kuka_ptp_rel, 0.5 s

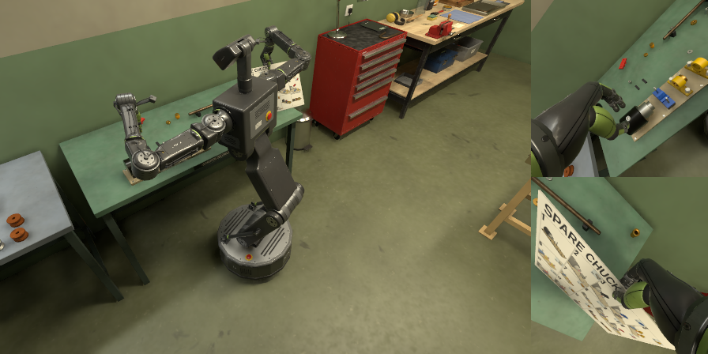R joints 82 99 -69 81 89 -94 0, 285 -625 1088, -44 15 -89, 85 -27 -46, 0, tips 16 42 124, 17 55 125, 4 53 125, -13 50 121, -27 50 109. L joints 113 85 -88 120 100 -73 7, 398 320 1156, 0 0 -100, -87 49 0, 26, tips 15 -26 124, 24 -67 126, 6 -67 125, -10 -40 66, -21 -39 60. Torso joints 470. Base. Camera -697 975 1980, 38 -60 -71, -85 -53 0

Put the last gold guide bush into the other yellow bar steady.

R: PTP_REL {A1 1.13, A2 -3.07, A3 3.52, A4 -2.86, A5 -2.23, A6 -4.32, A7 -0.49}
R: GRIP(19.8)
R: SET_thumb({thumb_x -1.1, thumb_y -37.0, thumb_z 10.4})
R: SET_index({index_x -2.0, index_y 26.5, index_z 7.0})
R: SET_middle({middle_x -0.5, middle_y 14.8, middle_z 2.5})
R: SET_ring({ring_x -0.6, ring_y 15.4, ring_z 0.7})
R: SET_little({little_x -1.0, little_y 16.8, little_z 1.0})
L: PTP_REL {A1 -0.02, A2 0.01, A3 -0.02, A4 -0.05, A5 0.01, A6 0.02, A7 -0.06}
L: GRIP(26.9)
